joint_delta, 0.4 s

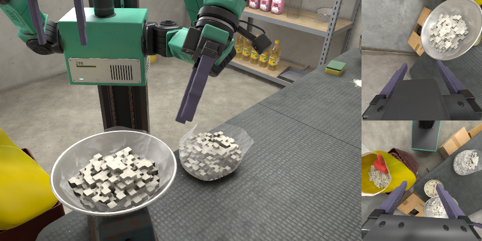R joints 144 7 -114 49 -39 115 -139, 391 -12 394, 0 0 -100, 0 100 0, 80. L joints 94 35 -39 66 69 -98 -65, 634 260 360, 59 -31 -74, -80 -12 -59, 80. Torso joints 603. Camera 1081 264 644, -83 -2 -55, -3 100 1

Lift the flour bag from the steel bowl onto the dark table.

L504492489494489495512500
